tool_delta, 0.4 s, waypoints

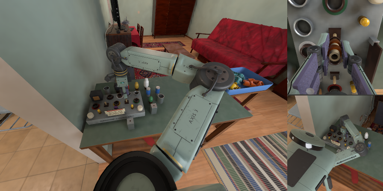R -112 409 414, 0 100 0, 18 0 -98, 19. Base. Camera 530, 0 71 70, 100 0 0

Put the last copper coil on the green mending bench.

R501484481500500500496 B500500500
